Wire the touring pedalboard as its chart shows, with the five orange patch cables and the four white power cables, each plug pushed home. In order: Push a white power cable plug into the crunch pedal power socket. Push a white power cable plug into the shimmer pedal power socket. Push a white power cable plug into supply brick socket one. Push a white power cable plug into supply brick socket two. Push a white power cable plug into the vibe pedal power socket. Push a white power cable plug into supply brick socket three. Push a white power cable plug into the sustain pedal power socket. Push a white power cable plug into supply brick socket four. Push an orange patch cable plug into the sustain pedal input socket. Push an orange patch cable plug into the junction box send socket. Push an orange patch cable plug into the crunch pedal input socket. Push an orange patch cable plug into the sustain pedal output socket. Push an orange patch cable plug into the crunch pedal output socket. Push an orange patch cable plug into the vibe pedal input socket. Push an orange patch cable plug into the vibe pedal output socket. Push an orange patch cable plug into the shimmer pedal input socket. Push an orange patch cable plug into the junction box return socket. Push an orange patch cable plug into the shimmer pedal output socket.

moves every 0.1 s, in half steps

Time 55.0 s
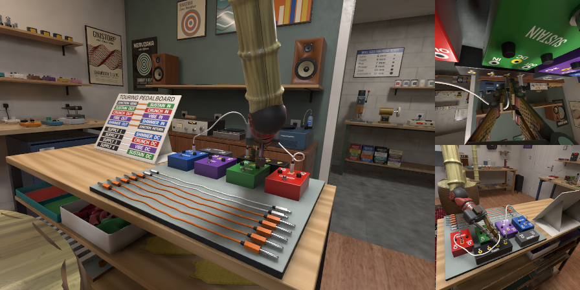C512 R539542432513545588401500514009e495422325

R497510495
R498512499
R498516499
R497520497
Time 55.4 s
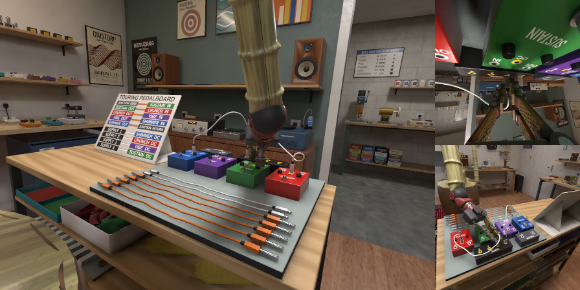C512 R539542432513546588401500514009e495423326

R499524496
R499528494
R499526494
R497520495
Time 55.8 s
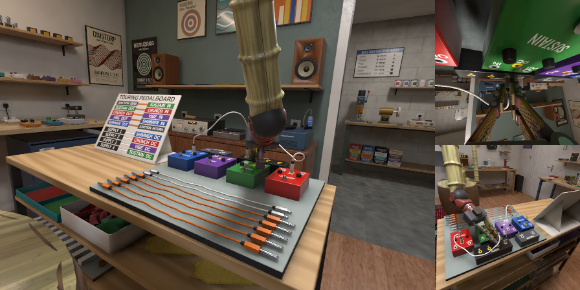C512 R539543432512545588401500514009e496424326

R497514495
R497506495
R497502495
R497500495
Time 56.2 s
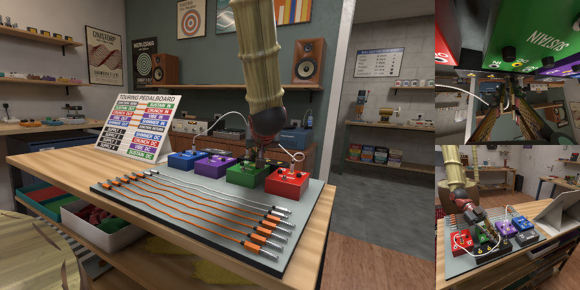C512 R539543433512546588401500514009e496423326

R497498495
hold
hold
R497498495500500502514
R497498495500500502507
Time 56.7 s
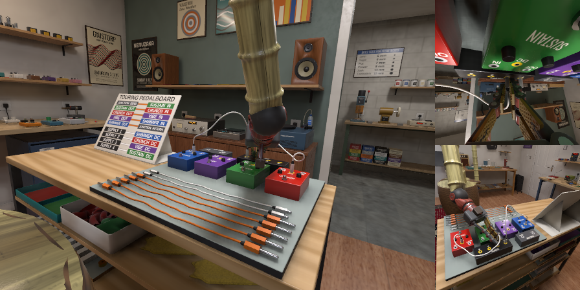C512 R539543433513547588401500514009e495423326

hold
R497498495500500500500
hold
hold
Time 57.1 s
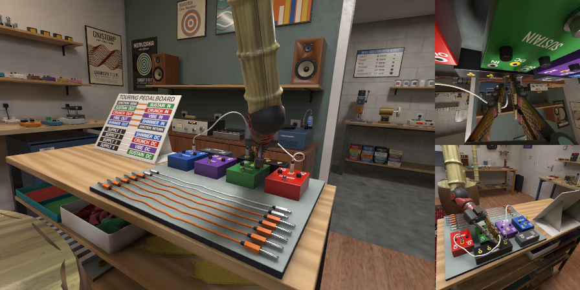C512 R538543432513546588401500515016e495423326

R501498489
R500488475
R496472460
R494456452
